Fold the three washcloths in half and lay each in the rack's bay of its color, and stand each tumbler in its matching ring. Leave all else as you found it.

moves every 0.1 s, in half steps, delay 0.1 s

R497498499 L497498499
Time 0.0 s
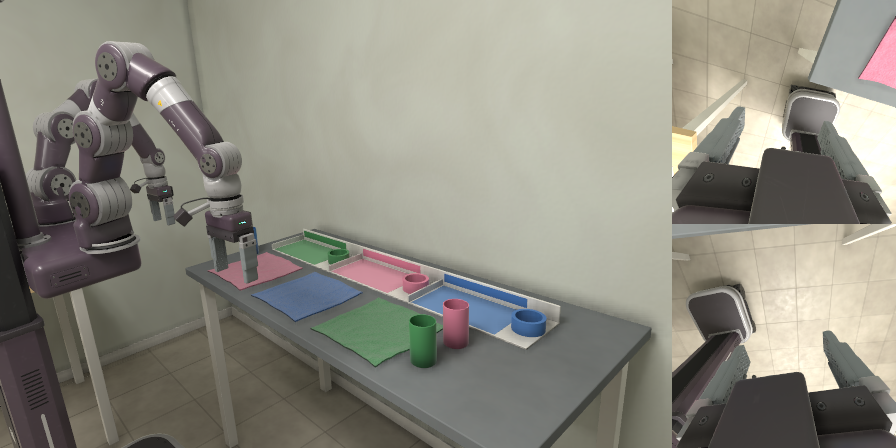C517 R442589470500600501572500430094e396483492 L336606652500600500573500431094e316493616

R497492499 L497492499
R497478499e498482501 L497480499e500482500
R499462498e500464500 L497464499e500464500
R497454499e502454499 L498454501e500456500
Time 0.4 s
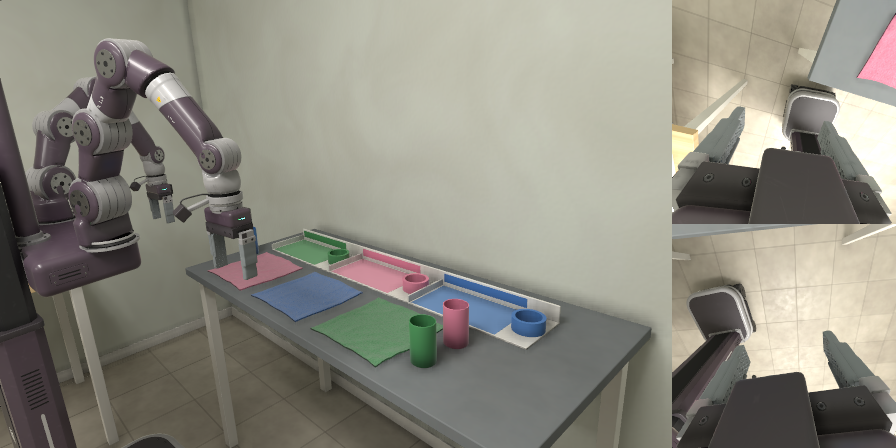C517 R442586470500600501572500430094e396482492 L336603652500600500573500431094e316491615

R497456499e502456499 L500456500e500456500
R498466501e503464498 L499466498e502464503
R500482500e503480498 L497482499e502480503
hold
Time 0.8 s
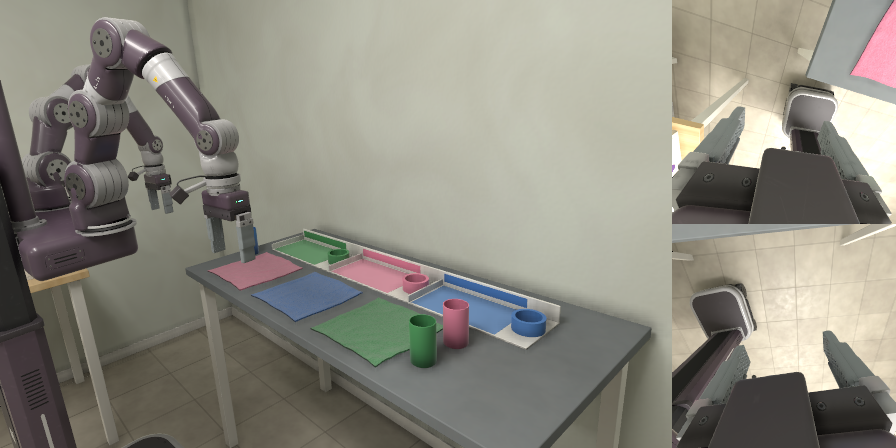C517 R442578470500600501572500430094e396473492 L336595651500600500573500431094e316482615

R497498499
hold
hold
hold
B504497499
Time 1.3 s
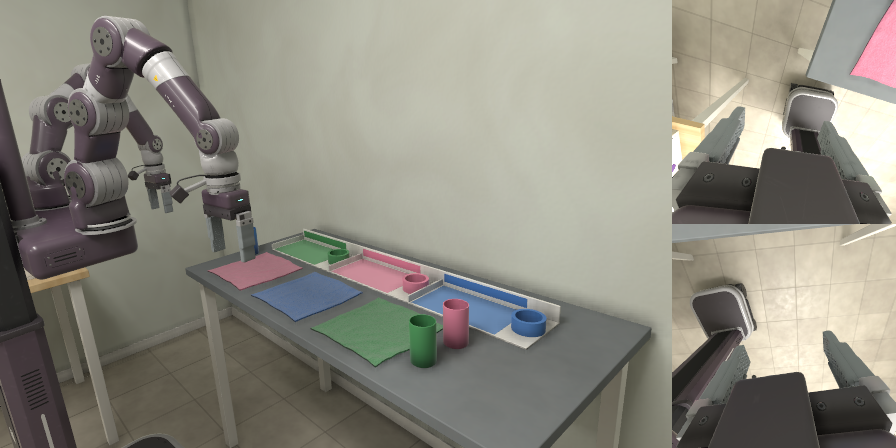C517 R442578470500600501572500430094e396472492 L336595652500600500573500431094e316482616

B511492498
B520487496
B528481495
B536475493
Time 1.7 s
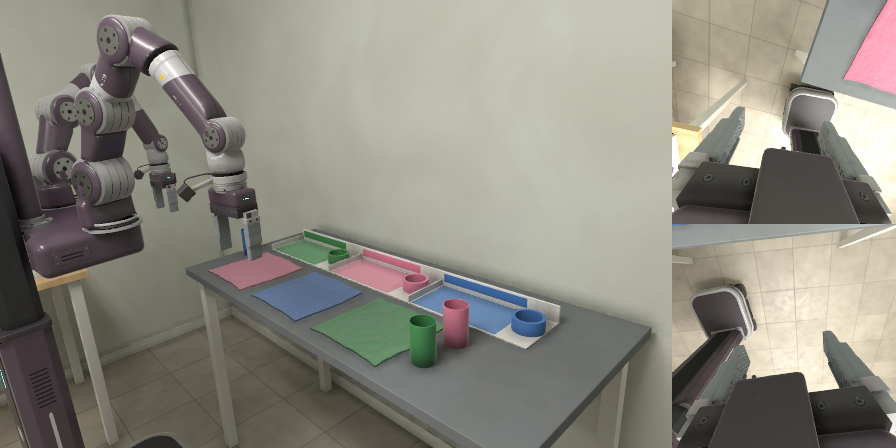C517 R448578470501600501571500430094e401472492 L343594653500600500572500431094e322482617

B543470492
L504500499 B548467491
B552464490
B555461490
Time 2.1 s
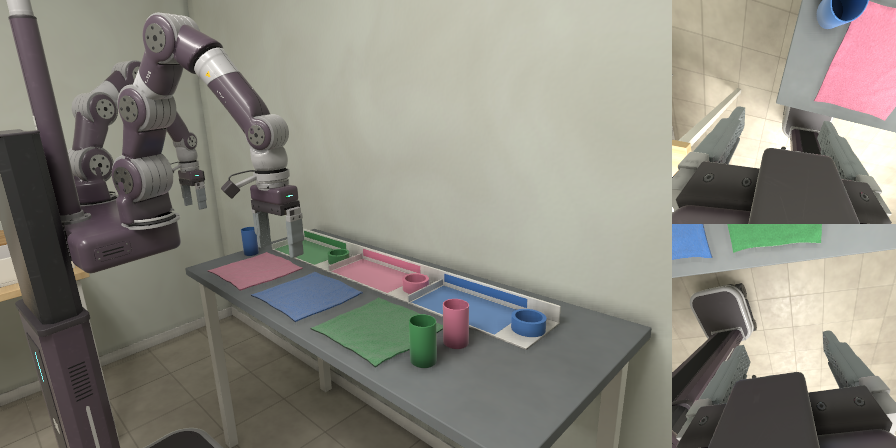C517 R469578472500600501569500428094e421472494 L369595656500600500570500429094e345482621

B557460490
B557460489
B556461489
B553463490
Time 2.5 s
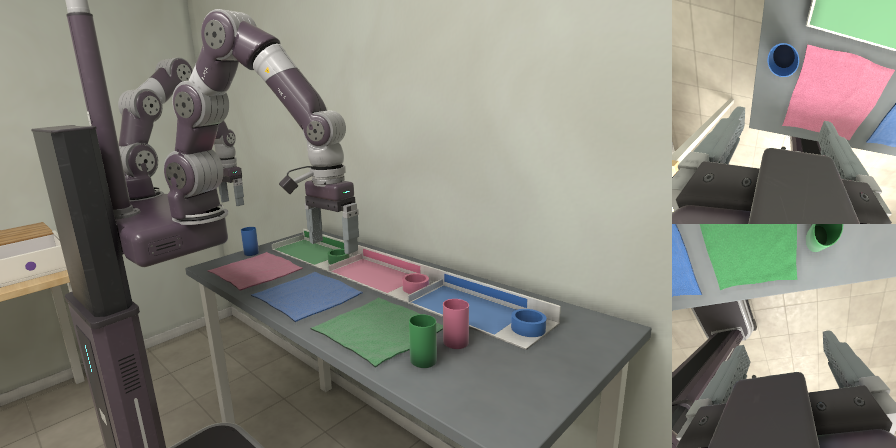C517 R496578472500600501567500426094e448472496 L402595660499600500568500427094e376482625

B549466491
B544470492
B537474493
B530479494
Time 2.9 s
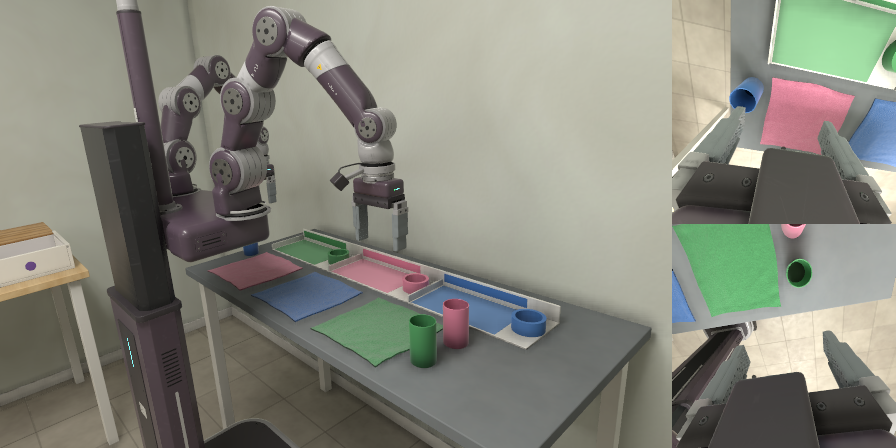C517 R519579472500600501565501424094e472472498 L429595663499600500566501425094e403482628

B522485496
B514491498
hold
hold
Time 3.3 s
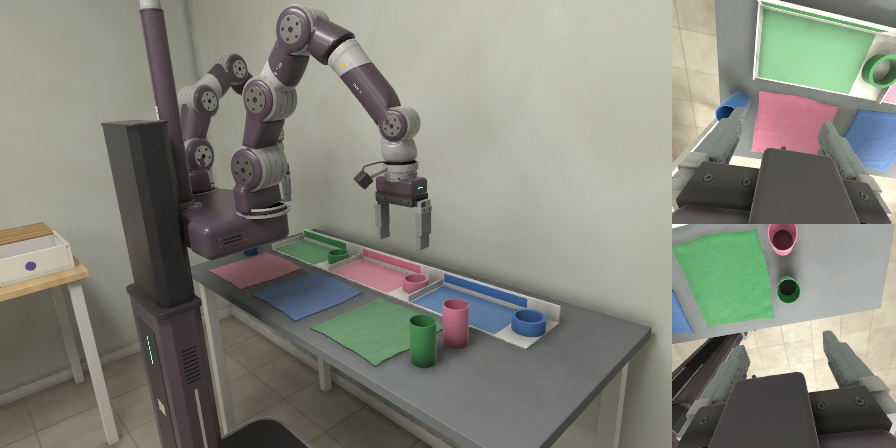C517 R528578472500600501564500423094e483472498 L440595663499600500565501424094e416482629

hold
hold
hold
hold
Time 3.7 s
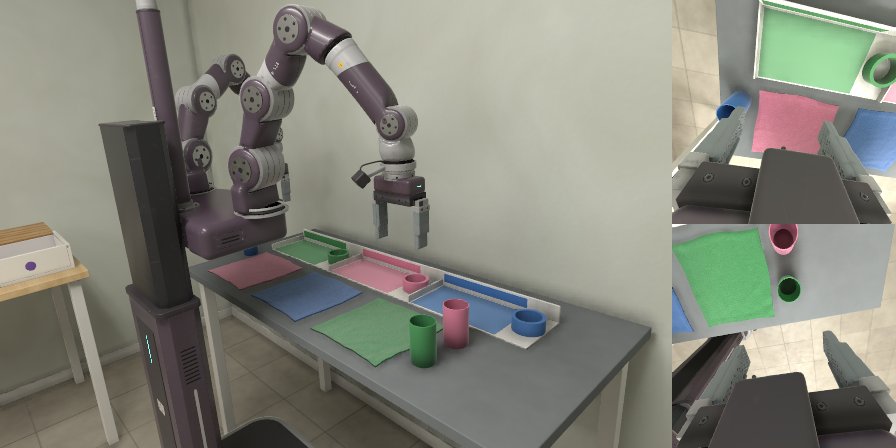C517 R527578472500600501564500423094e484472498 L439595663500600500566500424094e417482630

hold
hold
R492500510500494500500 L494500499500504500500
R489506522500488500460 L493502497500510500460
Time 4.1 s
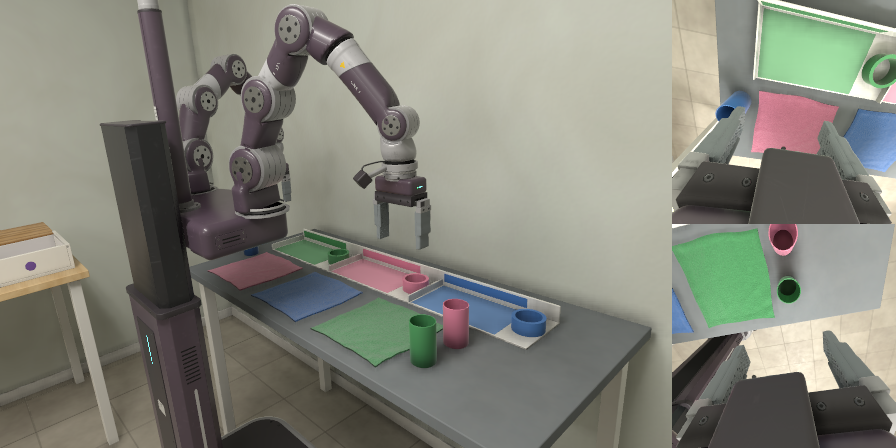C517 R528578472500600501565500424094e484472498 L440595663500600500565500424094e417482630

R482514541500478500460 L489506495499516498460
R477518558500470500464 L485508496499522498464
R474520567500466500500 L482510495500526500500
R471522571500464500500 L481510494500528500500
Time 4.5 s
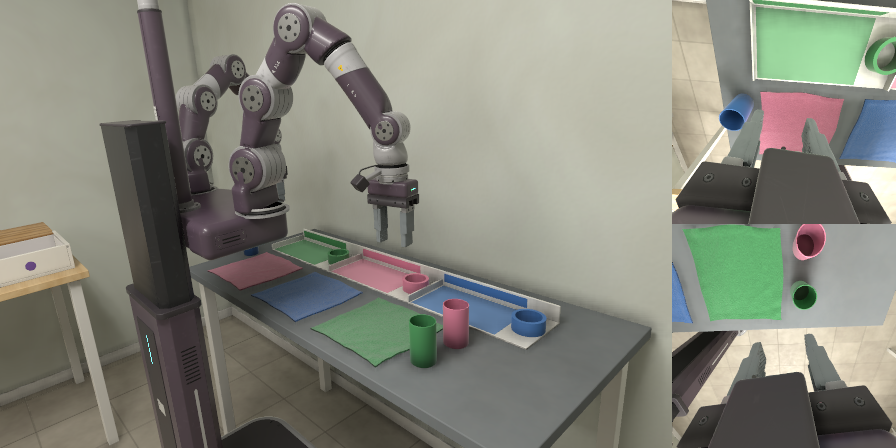C517 R524582482500600500577500436050e483471502 L438596662500600500555500416050e416482630

R470524572500462500500 L483510493500528500500
R470524569502460499500 L482510491500528500500
R471524571503462501500 L482510491500528500500
R471522571503462501500 L483510493500530500500
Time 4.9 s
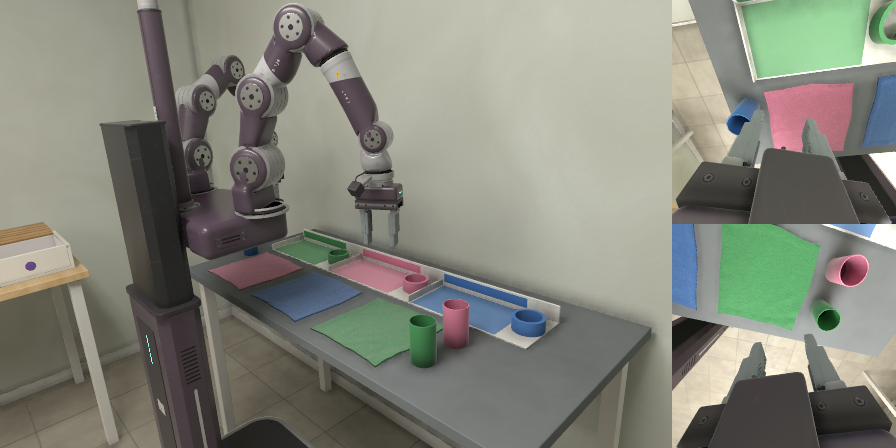C517 R518587497500600499592500460050e482470508 L434599661500600500536500407050e415482630

R470524572503462501500 L483510493500530500500
R471524574503462501500 L481510494500530500500
R470526579502468499500 L480510492500530500500
R468528583502474499500 L479510490502532499500
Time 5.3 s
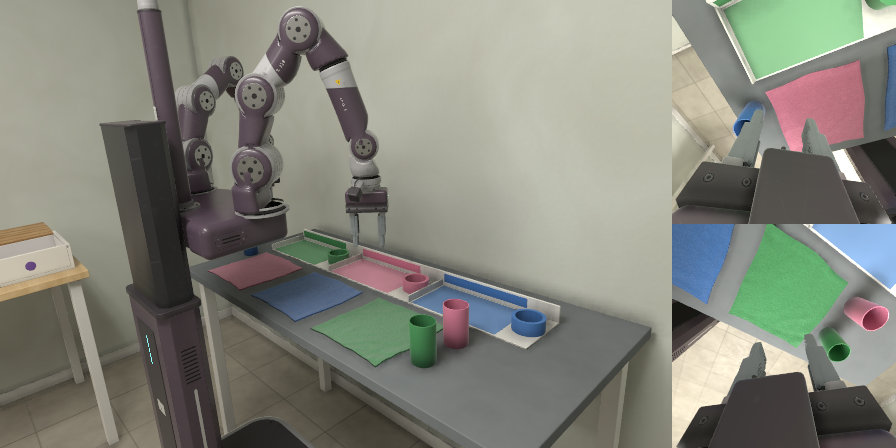C517 R513592513500600500599500486050e483471515 L431601659500600500514500401050e414483631

R465530590503482501500 L479512490502536499500
R463530594503488501500 L479512490500538500500
R460532593503492501500e506522564 L476514490501538502500
R458530590503494501500 L476514490501536502500
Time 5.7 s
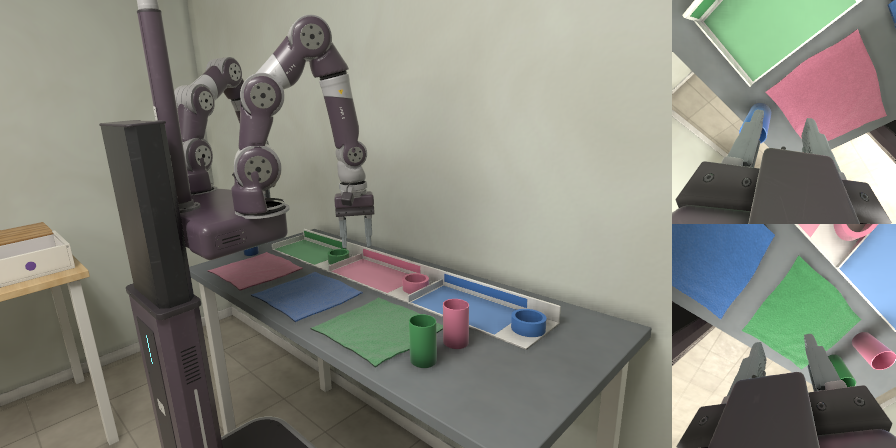C517 R505599532500600499600500499050e486473526 L427604657500600500488500401050e413484632

R449532584503490501500 L478514489500536500500
R441532580503484501500 L478512489500534500500
R433532576503476501500 L475514488500528500500
R430530575500470500500 L476514490500524500500
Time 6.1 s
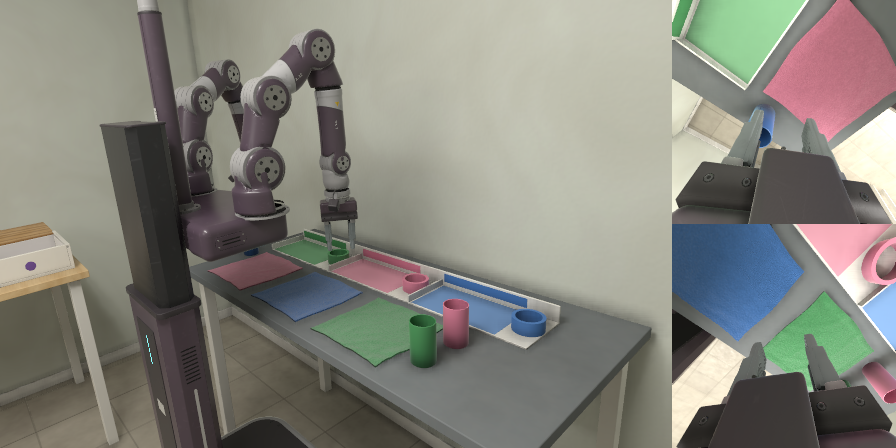C517 R494607549500600500600500508050e486479541 L422607655500600500463500407050e411485632

R432528574500466500500 L476514490500516500500
R434526577503464501500 L476514487500510500500
R430526578503466501500 L475514485
R428528579501470502500 L475514488500502500500
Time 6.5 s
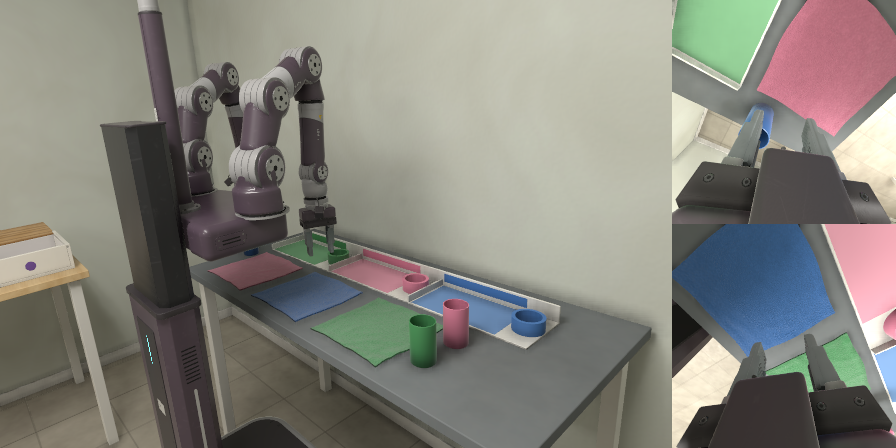C517 R479615565501600499595500533050e478486559 L417610653500600500453500412050e409487634

R428528579501478502500 L475514488500502500500
R429528583503484501500 L476514487501504502500
R427528585503490501500 L476514487501504502500
R426530583 L476514487500506500500
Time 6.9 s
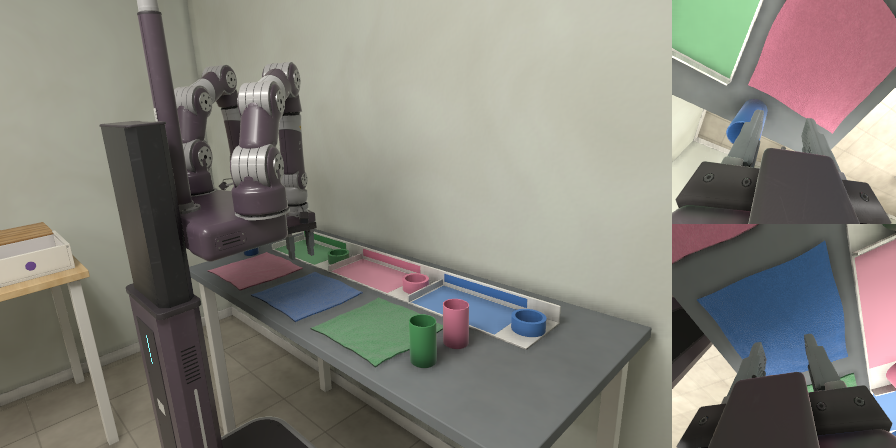C517 R463622580501600499589500547050e463493573 L412614651500600500451500413050e407488636

R426530583501498502500 L475514488500512500500
R427528585503496501500 L475518488500518500500
R428528582503494501500 L476530487500526500500
R430528575502490499500 L478544486500530500500
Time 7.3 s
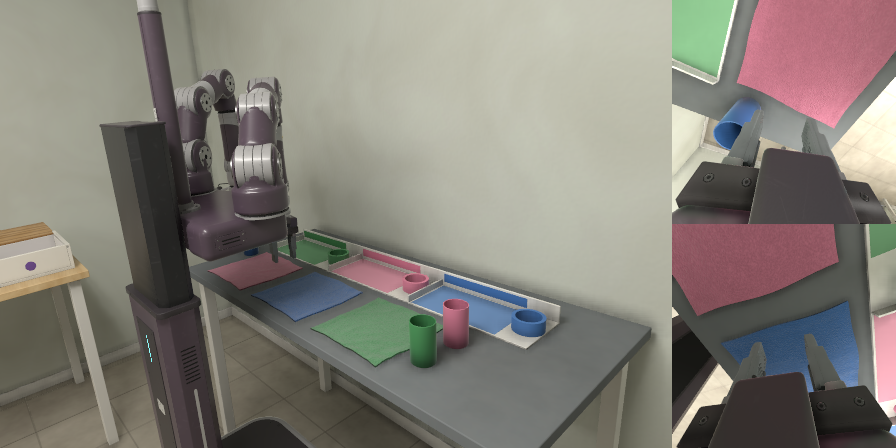C517 R448630597500600499587500549050e450501584 L407618649500600500442500419050e405491639

R432528564502484499500 L480566489500532500500
R437526553501480502500 L483578490501530502500
R450518537501482502500 L486566490503524501500
R469512522501488502500 L493542493503514501500
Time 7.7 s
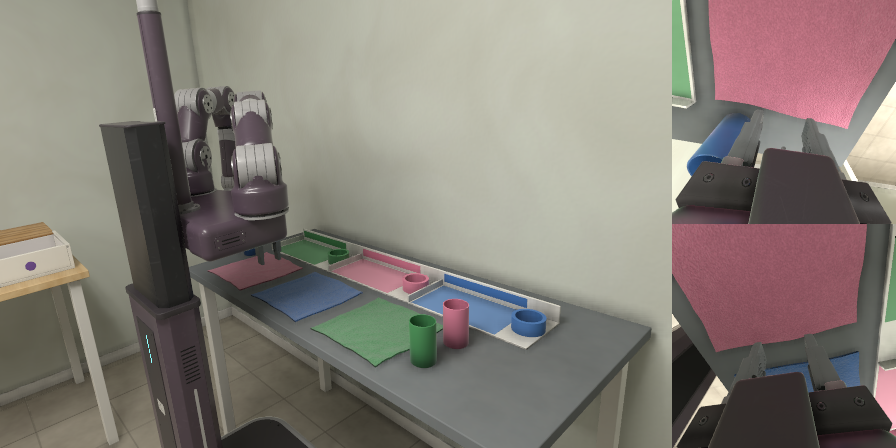C517 R434636609501600499581500559050e438510588 L403633647500600499425499434050e403504645

R485504510503494501500 L497520495500506500500
R494500502 L501504497500502500500
R499498498501500502500
hold
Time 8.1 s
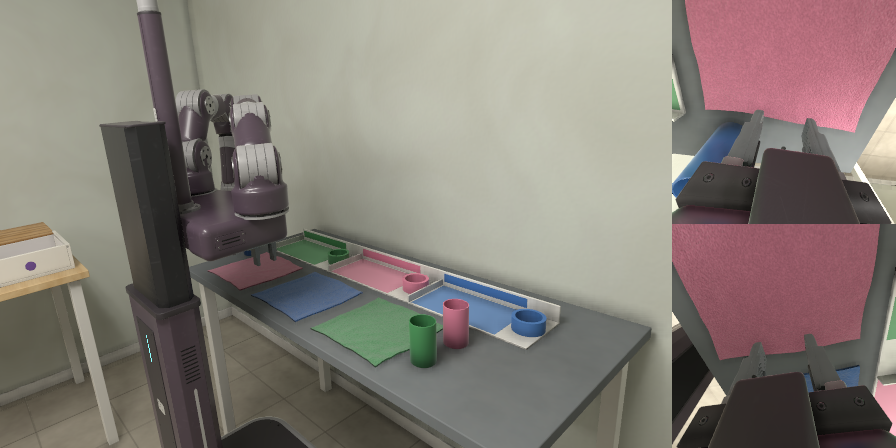C517 R431637611501600500578500563050e435512589 L403637647500600500422500437050e403510647

hold
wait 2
R499498496 L499498496
hold
R499498496
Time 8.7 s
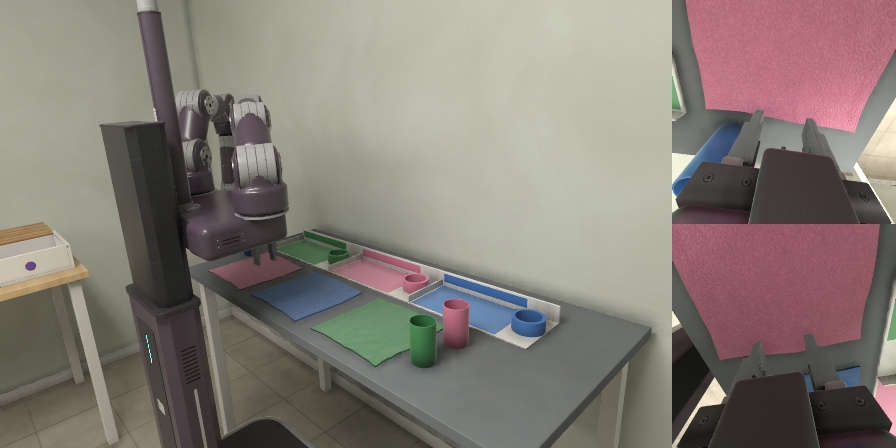C517 R431637611500600500578500563050e436512589 L402637647500600500422500437050e403510647

hold
hold
hold
R502510496 L504510495
R507532493500502500500 L508530487500504500500
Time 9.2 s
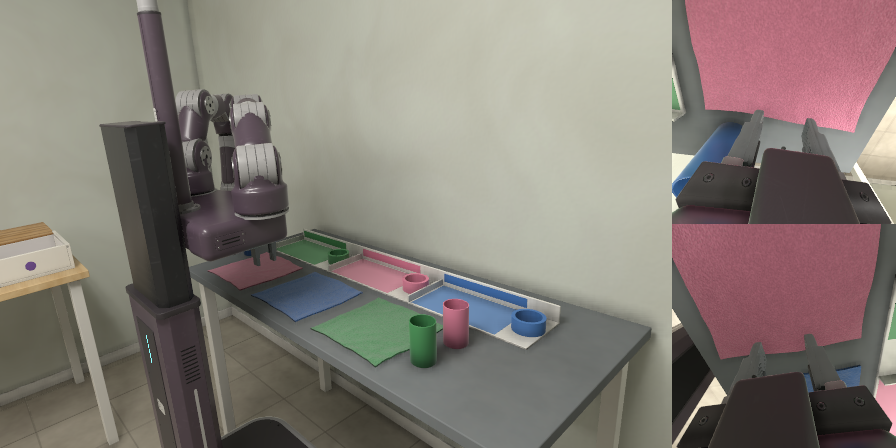C517 R431637611500600500578500563050e436512589 L403637646500600500422500437050e403510647

R509544492 L511542485
R507542495500502500500 L510542486
R503530498 L504530492502502499500
R501516494 L501514494
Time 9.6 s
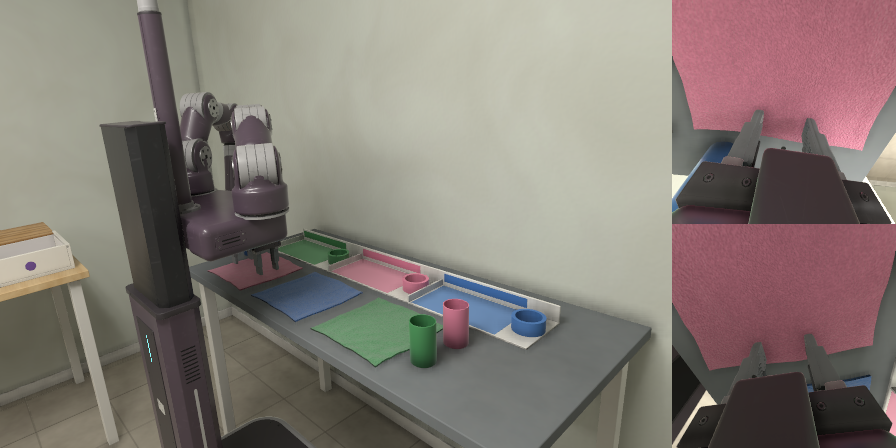C517 R432645610500600499579501561050e436519591 L405646644500600499421499439050e406518649

R499506496 L501504497
R499504496 L501502497
R501504497 L501502497
R502502499 L501502497
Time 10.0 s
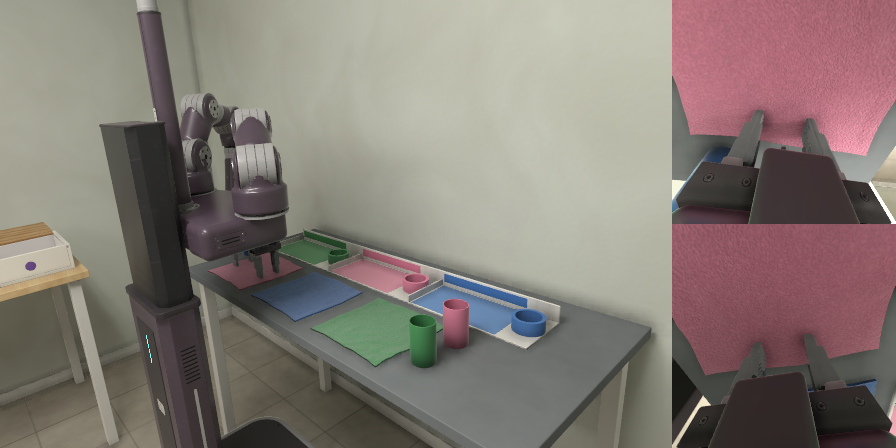C517 R432647610500600499579500561050e436521592 L405647644500600500421500439050e407520650

R500502500 L501502497
R499504498
R501504497 L501502497
R501504497
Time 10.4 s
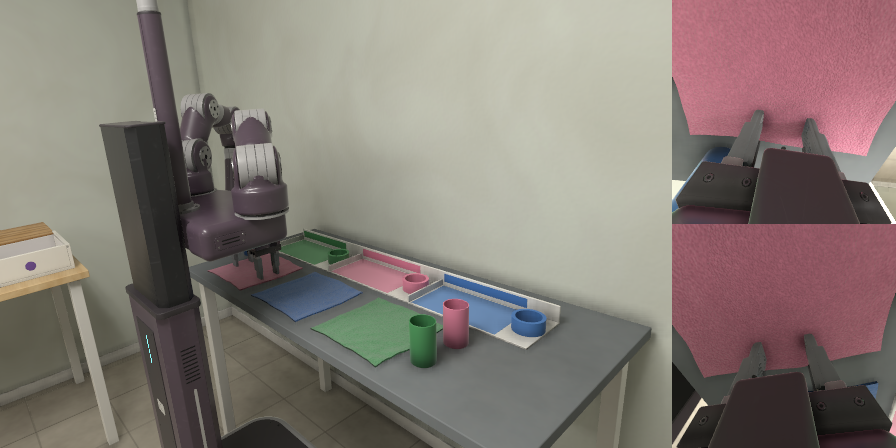C517 R432648610500600500579500561050e436522592 L405647644500600500421500439050e407521650

R501504497500500500490 L501502497500500500490
L499502498
R502504496500500500490 L499504498500500500490
R501504497500500500490 L501502497500500500490
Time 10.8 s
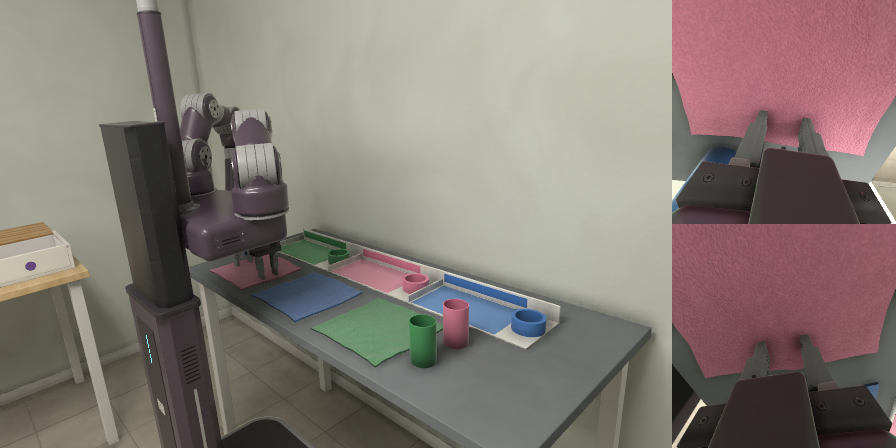C517 R432649610500600500579500561040e436523592 L405647644500600500421500439040e407521650

R499502498500500500490 L501502497500500500490
R499502498500500500490 L502502496500500500490
R500504500500500500490 L501502497500500500490
R502504499500500500490 L501502497500500500490
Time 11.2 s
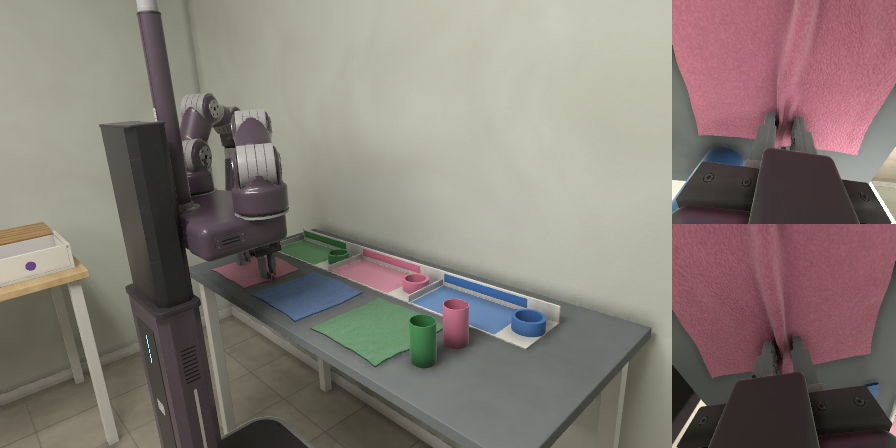C517 R432649610500600500579500561022e436523592 L405647644500600500421500439022e407521650

R501502497500500500490 L501502497500500500490
R499504498500500500493 L501504497500500500493
R499504498500500500494 L501502497500500500493
hold
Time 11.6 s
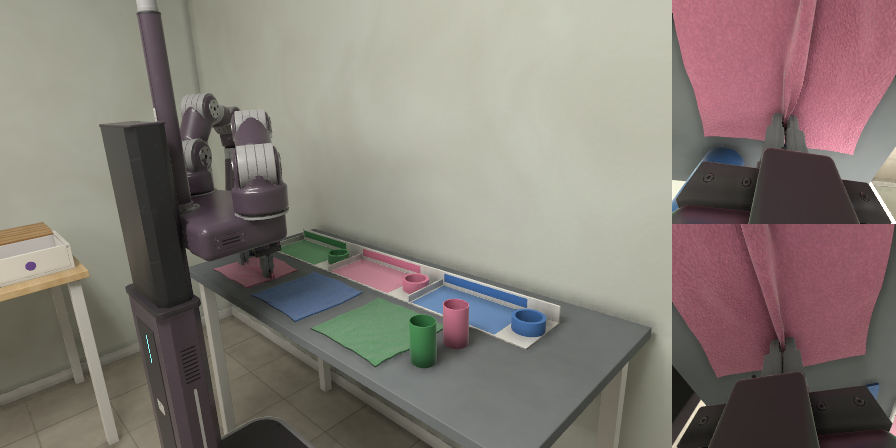C517 R432649610500600500579500561006e436523592 L405647644500600500421500439007e407521650

hold
hold
R500504500500500500490
hold
hold
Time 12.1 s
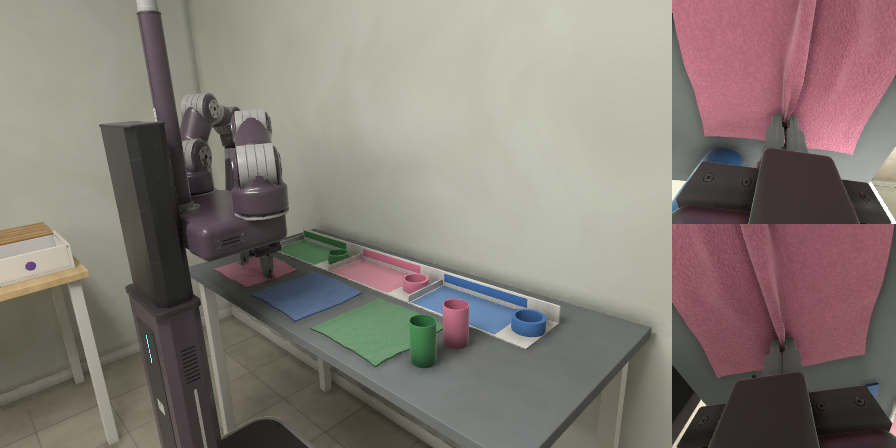C517 R432649610500600499579500561005e436523592 L405647644500600501421500439007e407521650

R501488497 L501488497
R501468497 L501470497
R501438497 L502442499
R499412496 L501416497
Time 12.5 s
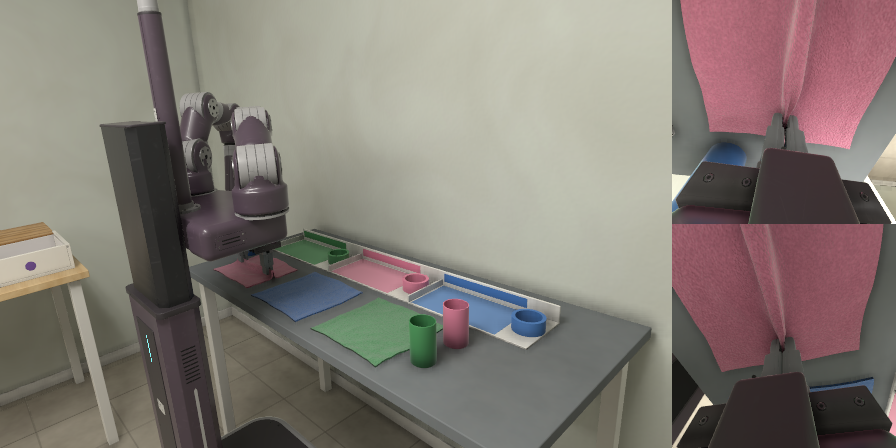C517 R432645610500600500579500561005e436520591 L405643644500600500421500439007e407518649

R503398493500500500500 L502402496
R510398493 L509404496
R530412491 L530416494498498501500
R554428490499498498500 L554430490498496501500
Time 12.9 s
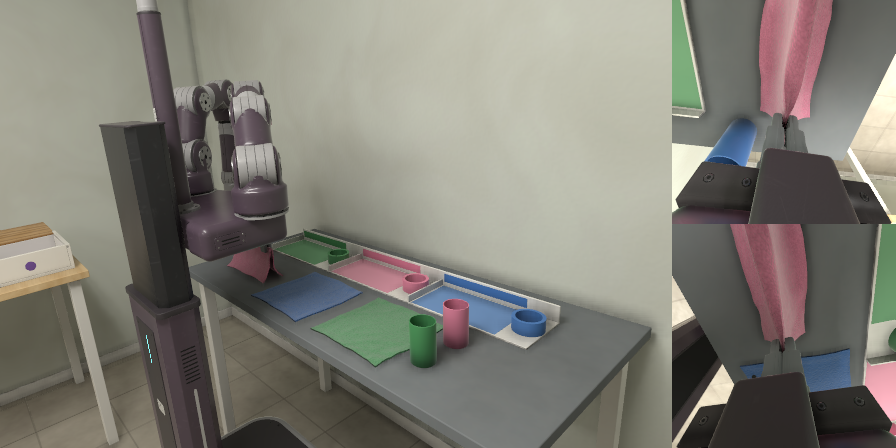C517 R434624610500600501579500561005e438503584 L406624643500600501421501439007e405499640

R577446485499496498500 L576446484
R595456483 L594456481498496501500
R603462480500496500500 L603462480500494500500
R604464479499496498500 L603464477
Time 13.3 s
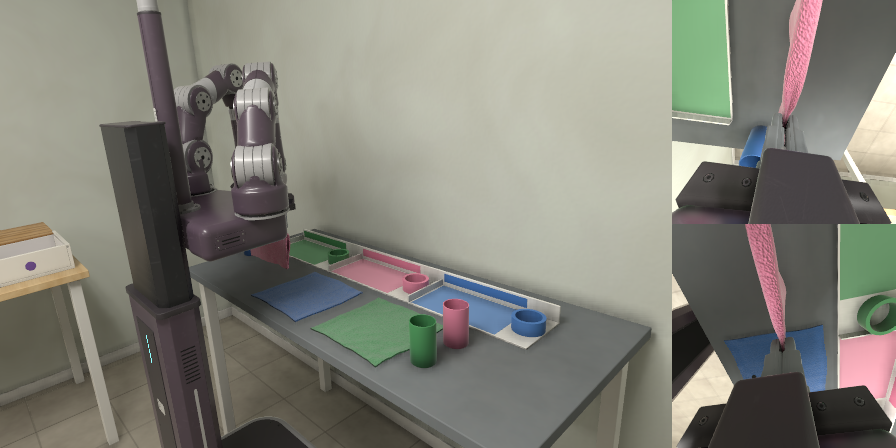C517 R450613607499600500578500563005e449492578 L422613641500600500422500437007e414488630

R606472477499496498500 L604470474499496498500
R606480477 L607478475
R606490477 L608490476
R609496478 L609496475
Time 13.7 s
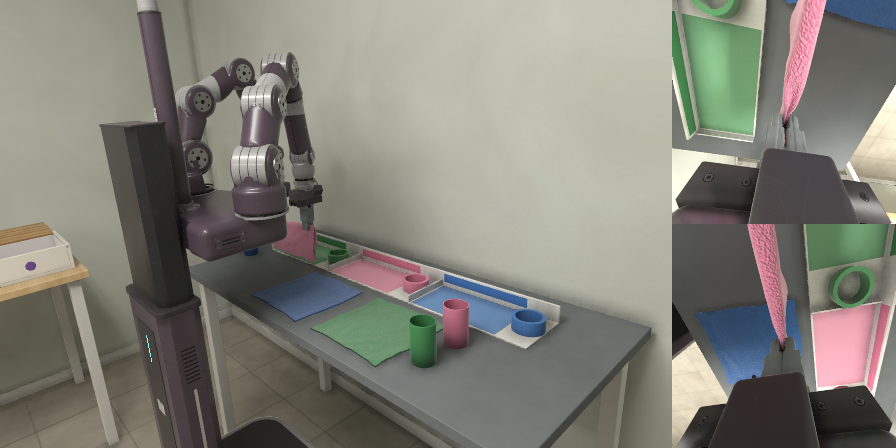C517 R472608603499600500576501565005e463487573 L444608636499600501424500435007e424485621

R609498478 L609498475
R608498476 L609498475
R608498476 L609500475
R609500478e535508488 L607500475e567522488
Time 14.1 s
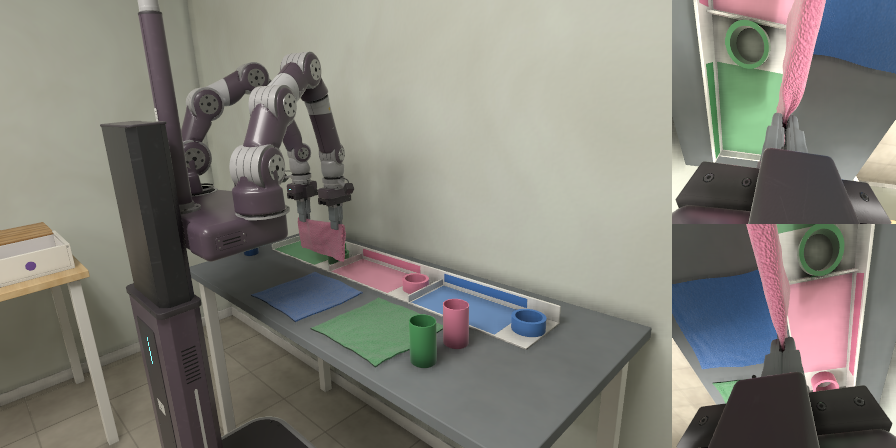C517 R495608599499600500576501565005e477488569 L467608632499600500424500435007e436489616

R609500478 L609500475
R609500478 L608500476
R609500478 L608500476
R607498479 L606500477
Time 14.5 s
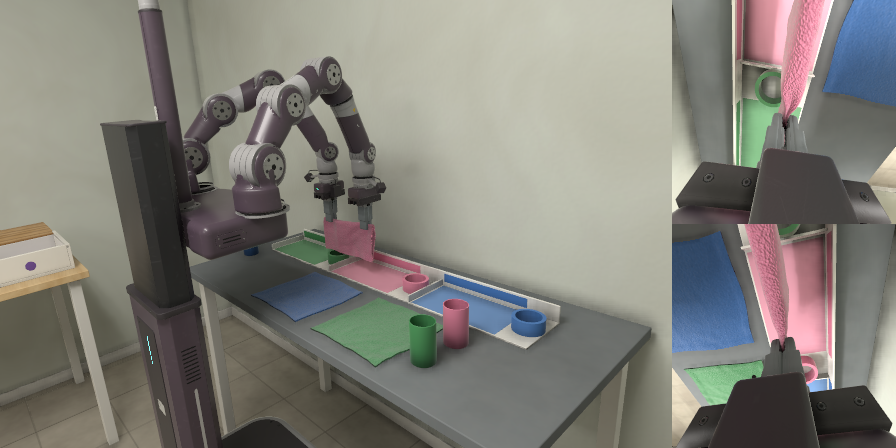C517 R518608595499600501576501565005e489492564 L490608628499600500424500435007e448495613

R604498479 L603500477
R596498480498500497500 L594500478
R573500483 L572500484
R548500489 L546500490
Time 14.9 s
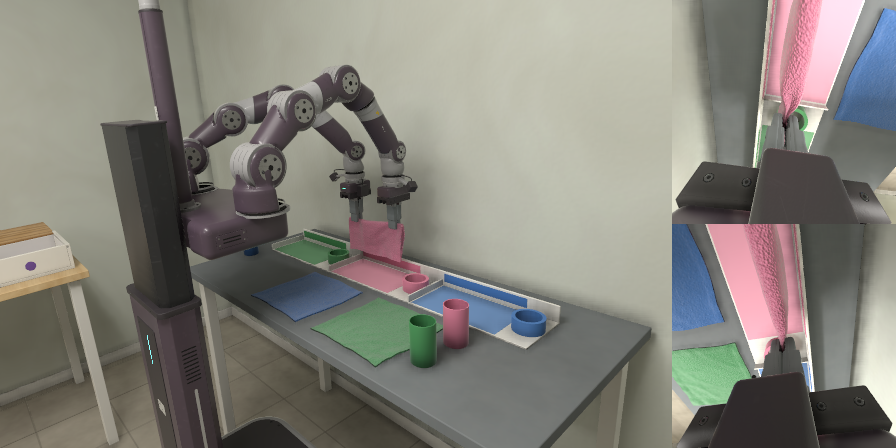C517 R539608591499600500576501565005e500498561 L511608624499600500424500435007e458507609

R522498497 L521498495
R504496499
hold
hold
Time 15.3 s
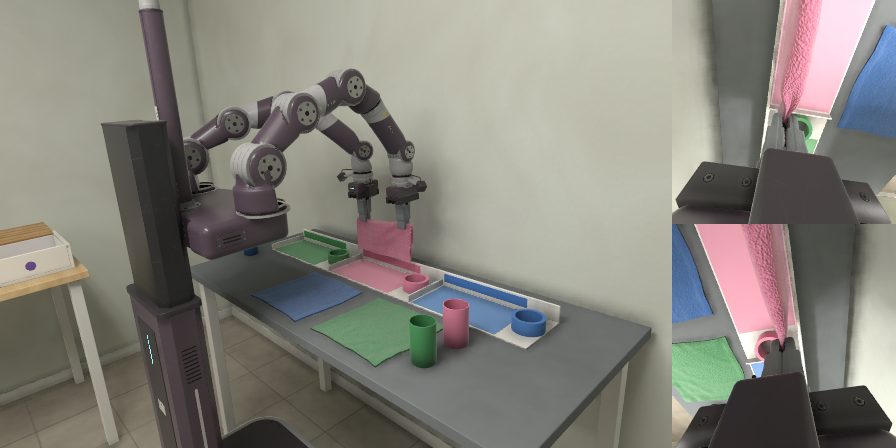C517 R543608590500600500576500565005e503501560 L515608623500600500424500435007e460511608

hold
hold
R498498501
R497498502 L497498502
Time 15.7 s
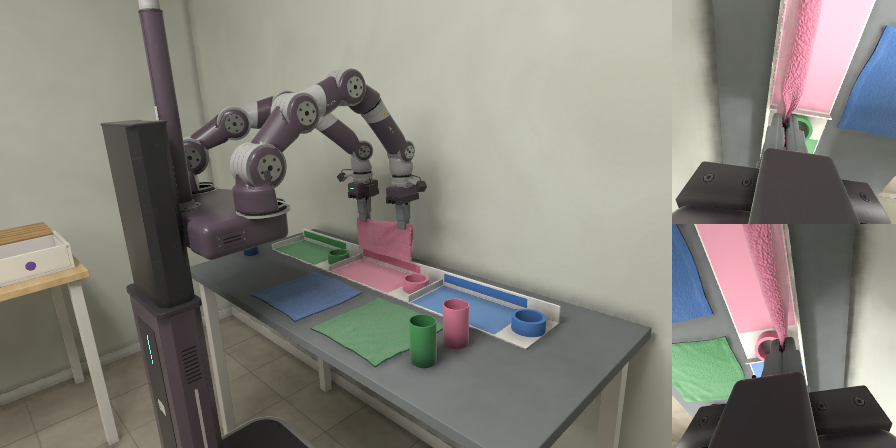C517 R544608590500600500576500565005e503501560 L515608623500600500424500435007e460511608

hold
hold
hold
hold
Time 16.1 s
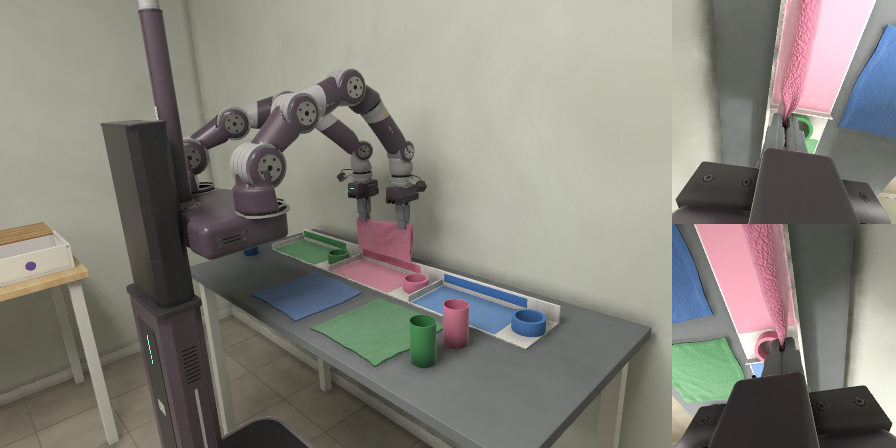C517 R543608590500600500576500565005e503501560 L515608623500600500424500435007e460511608

hold
hold
hold
hold
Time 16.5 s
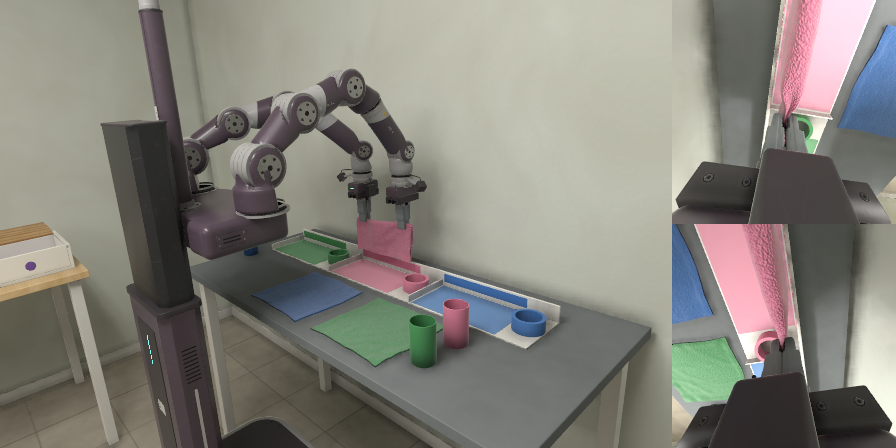C517 R543608590500600500576500565005e503501560 L515608623500600500424500435007e460511608

hold
R499510503 L498510501
R502524506 L501524504
R506544508 L503546508
R503558508 L502562506
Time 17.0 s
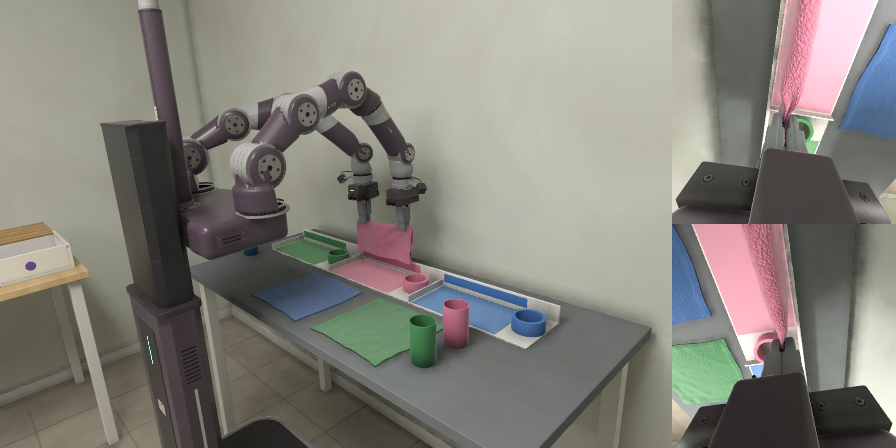C517 R544611591500600500576500565005e504503561 L515611624500600500424500435007e461513609

R489566495 L489568495
R474562479502500499500 L473562482499500498500
R460556467 L458556468
R451552461 L449552462
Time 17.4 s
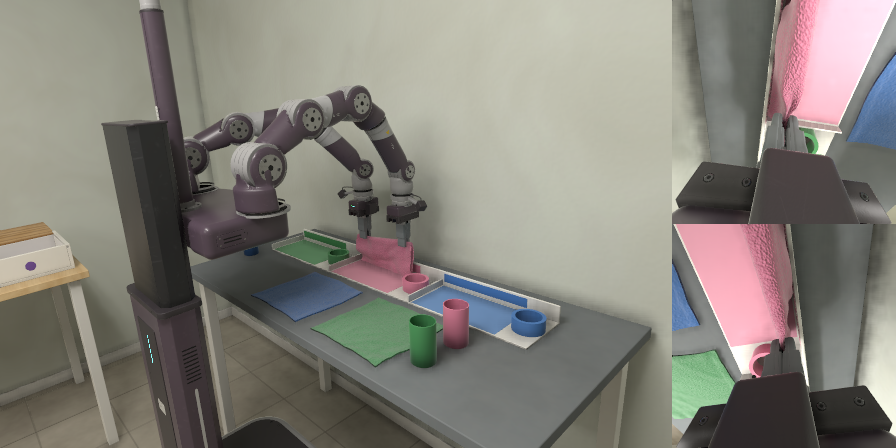C517 R542624590500600500576501565005e507511563 L514625623500600500424500435007e463521609

R451550461 L451546461
R457548466 L457542466
R462546470 L463538472
R467542474 L466534475
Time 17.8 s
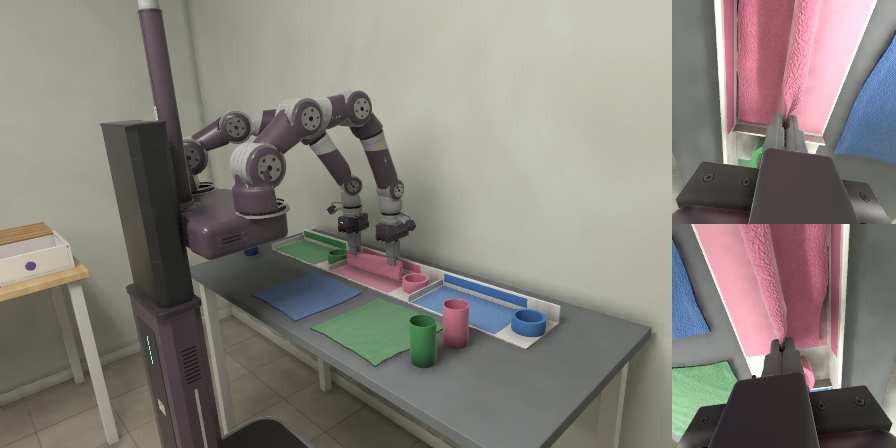C517 R533636582500600500576500565005e507515562 L505635615500600500424500435007e463523606

R475530481 L472526481
R482518488 L481516486
R491506494
R496500498501498502500 L496500498
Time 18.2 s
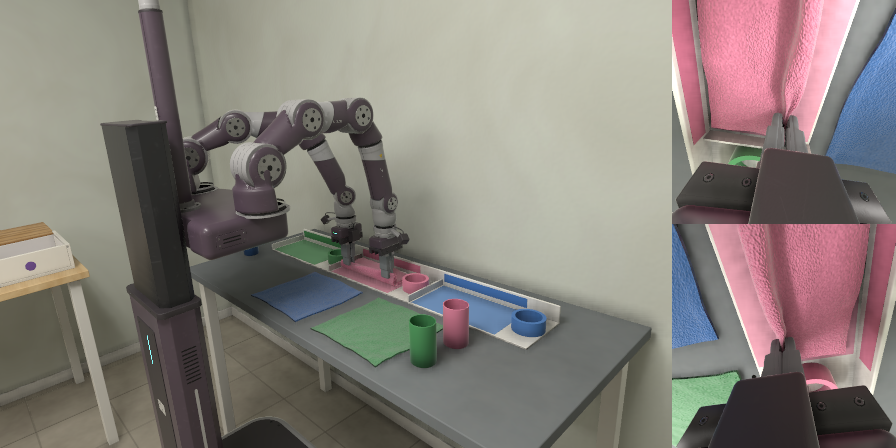C517 R528643577500600500576500565005e508519563 L499641611500600500424500435007e463525604

hold
R497498499500500500500
hold
hold
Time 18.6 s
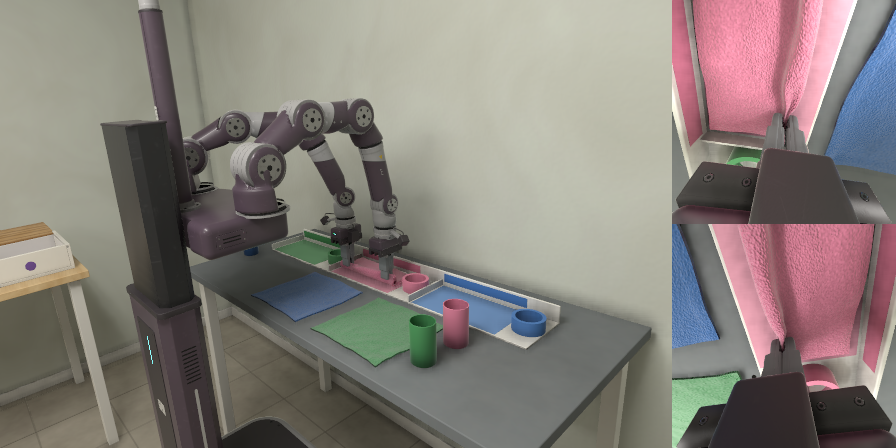C517 R528643577499600500576500565005e508519562 L499641610500600500424500435007e464525603

R498498501500500500517 L497498499500500500515
hold
hold
L498498501
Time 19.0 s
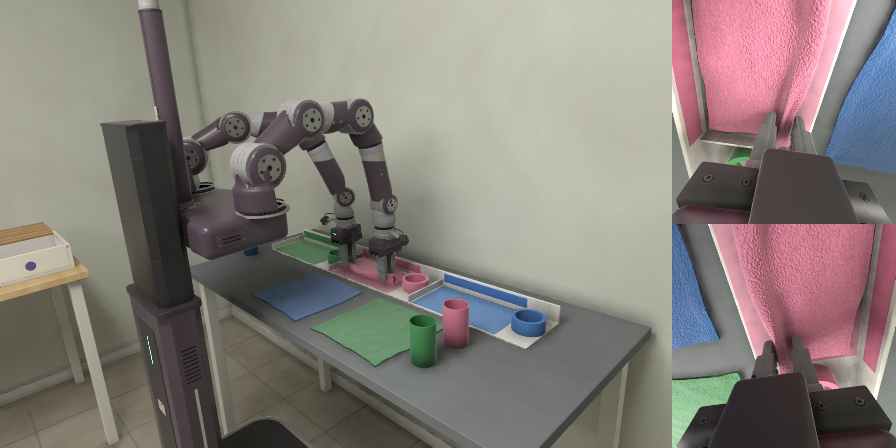C517 R528643577499600500576500565022e508519562 L499641610500600500424500435022e464525603

hold
R493498497 L494498499
R490498492 L488498494
R484498487 L481498486
R477496482 L477498482
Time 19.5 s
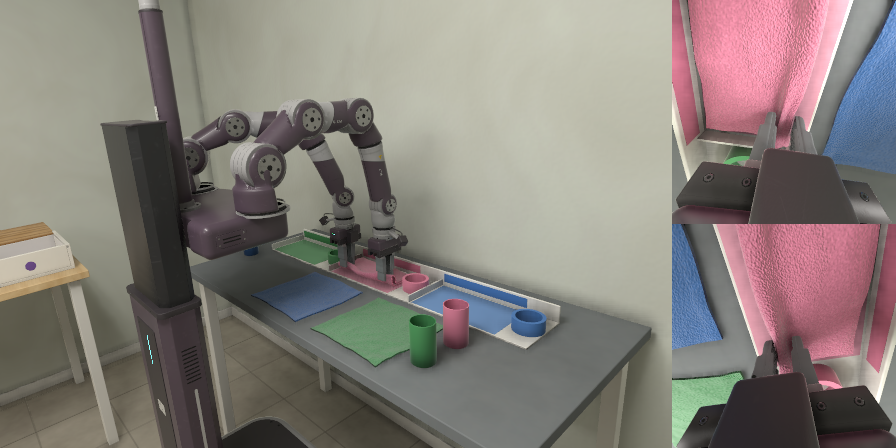C517 R527643576500600500576500565022e508519562 L498641609500600500424500435022e463524603

R471494479 L474494479
R471488479 L471488479501500502500
R472474481 L472474481
R473458482500500500528 L473460482500500500528
